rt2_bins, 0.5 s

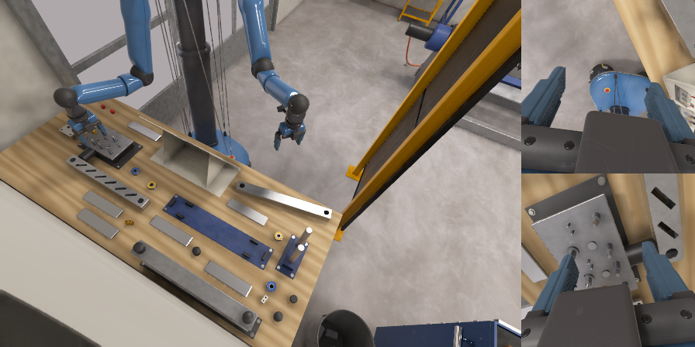R 285 -544 967, 0 1 -100, 50 -87 0, 76. L 622 231 1043, 0 0 -100, 0 -100 0, 94. Base. Camera 1206 -200 1884, -48 26 -84, 36 93 9

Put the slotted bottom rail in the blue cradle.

0 128 128 128 128 128 128 49 128 128 128 128 128 128 0 144 58 159
